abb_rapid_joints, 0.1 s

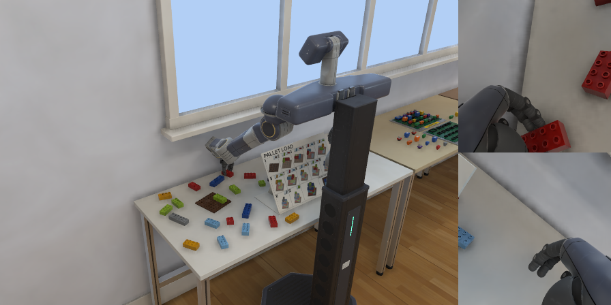R joints 29 7 40 112 30 -101 -59, 302 -440 944, 0 0 -100, 100 0 0, 52, tips 14 14 124, 24 81 125, 6 80 125, -10 40 66, -21 39 59. L joints 11 54 -67 28 91 -48 -70, 613 72 803, 0 0 -100, -42 91 0, 32, tips 15 -20 125, 24 -63 126, 6 -69 125, -10 -40 66, -21 -39 60. Torso joints 675. Base. Camera -989 1196 1917, 73 -52 -46, -58 -81 -1
T_ROB_R: MoveAbsJ [29.0,7.3,40.3,111.8,30.5,-101.2,-59.2], vmax, fine, tool0;
T_ROB_R: g_MoveTo 51.9;
T_ROB_R: Set_thumb [14.5,13.6,124.1];
T_ROB_R: Set_index [23.5,80.5,125.4];
T_ROB_R: Set_middle [6.0,80.5,124.9];
T_ROB_R: Set_ring [-9.7,40.0,65.9];
T_ROB_R: Set_little [-21.3,38.9,59.4];
T_ROB_L: MoveAbsJ [11.5,53.8,-66.6,27.5,90.9,-48.4,-70.0], vmax, fine, tool0;
T_ROB_L: g_MoveTo 31.6;
T_ROB_L: Set_thumb [15.2,-19.8,124.5];
T_ROB_L: Set_index [24.3,-63.5,125.5];
T_ROB_L: Set_middle [6.5,-69.3,125.5];
T_ROB_L: Set_ring [-10.2,-40.3,65.7];
T_ROB_L: Set_little [-21.1,-39.3,59.5];
Set_torso [675.4];
Set_base [0.0,0.0,0.0];

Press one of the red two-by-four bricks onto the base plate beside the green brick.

T_ROB_R: MoveAbsJ [29.0,7.2,40.3,112.0,30.6,-101.3,-59.2], vmax, fine, tool0;
T_ROB_R: g_MoveTo 52.1;
T_ROB_R: Set_thumb [14.6,13.2,124.1];
T_ROB_R: Set_index [23.6,80.7,125.4];
T_ROB_R: Set_middle [6.0,80.7,124.9];
T_ROB_R: Set_ring [-9.7,40.1,65.9];
T_ROB_R: Set_little [-21.0,39.0,59.5];
T_ROB_L: MoveAbsJ [18.9,51.7,-71.1,40.6,84.9,-48.5,-60.4], vmax, fine, tool0;
T_ROB_L: g_MoveTo 8.9;
T_ROB_L: Set_thumb [16.7,-40.4,119.5];
T_ROB_L: Set_index [22.8,-56.7,123.0];
T_ROB_L: Set_middle [6.0,-60.3,122.5];
T_ROB_L: Set_ring [-10.2,-40.3,63.7];
T_ROB_L: Set_little [-21.1,-39.3,57.5];
Set_base [-0.2,0.0,0.0];
